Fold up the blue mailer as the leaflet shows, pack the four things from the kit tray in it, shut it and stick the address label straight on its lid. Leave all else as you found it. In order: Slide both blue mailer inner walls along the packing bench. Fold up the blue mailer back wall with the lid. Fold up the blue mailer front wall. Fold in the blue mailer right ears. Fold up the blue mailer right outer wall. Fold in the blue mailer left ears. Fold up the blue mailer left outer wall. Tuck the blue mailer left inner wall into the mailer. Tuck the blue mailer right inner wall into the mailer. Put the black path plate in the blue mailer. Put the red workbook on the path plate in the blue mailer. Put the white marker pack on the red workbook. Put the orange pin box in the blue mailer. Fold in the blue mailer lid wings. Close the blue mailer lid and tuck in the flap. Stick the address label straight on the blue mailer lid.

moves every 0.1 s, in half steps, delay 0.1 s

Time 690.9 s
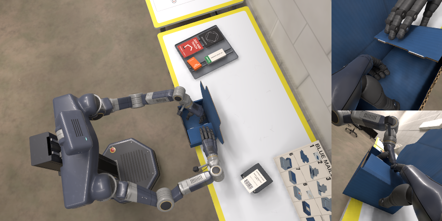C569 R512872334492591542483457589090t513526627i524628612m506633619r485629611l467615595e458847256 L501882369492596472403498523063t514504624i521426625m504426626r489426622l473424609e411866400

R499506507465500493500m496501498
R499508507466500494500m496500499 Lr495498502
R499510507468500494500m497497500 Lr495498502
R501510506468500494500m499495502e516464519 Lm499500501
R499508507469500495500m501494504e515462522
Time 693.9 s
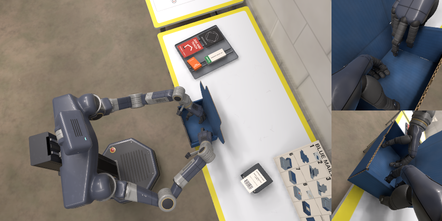C569 R513876336526596504477502597042t516534625i523566624m505616626r487566623l466563613e460840254 L501882369492596472403499524063t514504624i521426625m504426625r487423621l473424609e411866400

R515528504503498465500t499519495l502496499e482524473 Lr499508502
Rt500527491r501493498 Lr501509501
R513518498497500495500t499529491r501493497 Lr503510499
Rt498529490r501491497l500498500 Lr504511498
Rt498529490l502495499 Lr503512497
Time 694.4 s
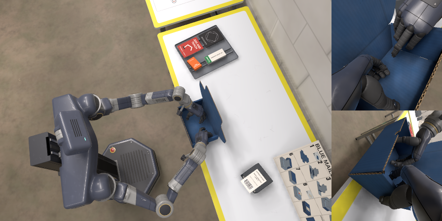C569 R515877337548587509475504597044t515532626i522566624m505616626r488563622l468558612e457845248 L501882369492596472403499523063t514504624i521426625m504426626r487424623l473424609e412866400

Rt503531489i499493500m499494501r500486494l504499499 L493524499498500510500r501510497
Rt504532488i499489498m499484504l507493498 Lr498503498
Ri499489498m498484503 Lr497493501
Rt504531488i499490498m498484502 L493520499m499503502r498491502
R508518498i499491499m499484501 Lm498505502r499491503
